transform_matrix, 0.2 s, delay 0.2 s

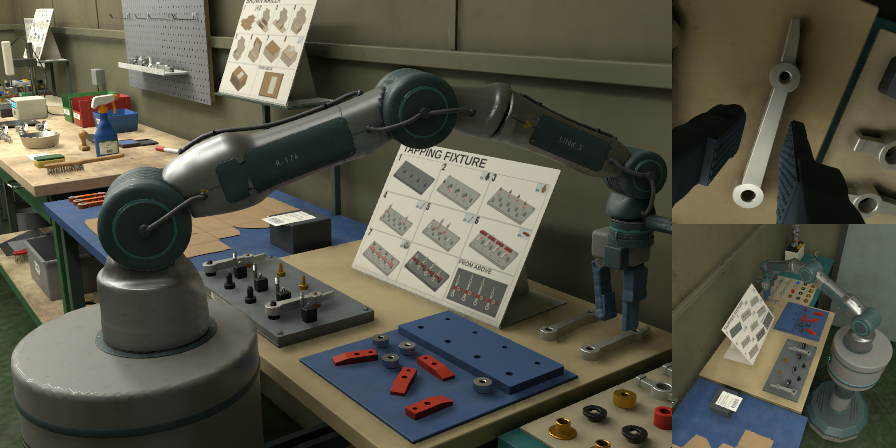R 691 -359 42, 0 -5 -100, -9 -99 5, 29. Base. Camera -405 -975 560, 60 75 -28, 78 -63 -3
matrix: 0.996 -0.092 -0.004 0.691 -0.092 -0.995 -0.049 -0.359 0.001 0.049 -0.999 0.042; gripper: 0.029
base: 0.000 0.000 0.000

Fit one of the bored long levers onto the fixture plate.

matrix: 0.997 -0.083 -0.005 0.689 -0.083 -0.995 -0.047 -0.358 -0.001 0.048 -0.999 0.025
